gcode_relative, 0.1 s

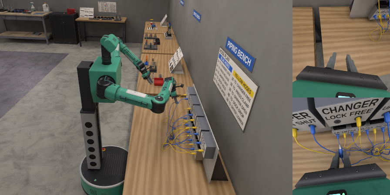R 639 -5 243, 38 1 -93, 2 -100 0, 13. L 427 415 217, 58 -21 -79, -33 -94 0, 33. Base. Camera 366 -1591 1184, 1 87 -50, 100 1 3

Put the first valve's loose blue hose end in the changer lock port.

T1 G91 G1 X12.2 Y-0.5 Z-2.0 A-0.1 B0.0 C-0.3 S0.0
